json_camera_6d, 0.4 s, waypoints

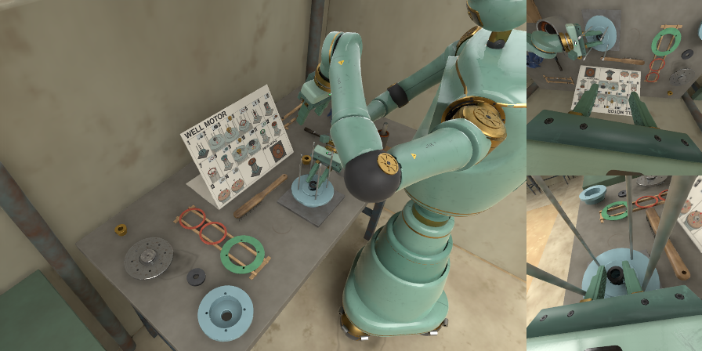R 176 22 1192, -53 84 -7, -77 -45 46, 29. L 122 -158 895, -20 48 86, -78 45 -43, 55. Base. Camera 952, -1 -71 -70
{"right": {"position": [0.176, 0.022, 1.192], "rotation": [-0.357, -0.302, -0.884, -0.766, -0.446, 0.462], "gripper": 0.029}, "left": {"position": [0.122, -0.158, 0.895], "rotation": [0.592, 0.756, -0.280, -0.780, 0.450, -0.434], "gripper": 0.055}, "base": [0.000, 0.000, 0.000]}

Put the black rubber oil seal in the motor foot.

{"right": {"position": [0.175, 0.024, 1.195], "rotation": [-0.357, -0.302, -0.884, -0.766, -0.446, 0.462], "gripper": 0.025}, "left": {"position": [0.122, -0.158, 0.895], "rotation": [0.592, 0.756, -0.280, -0.780, 0.450, -0.434], "gripper": 0.055}, "base": [0.000, 0.000, 0.000]}
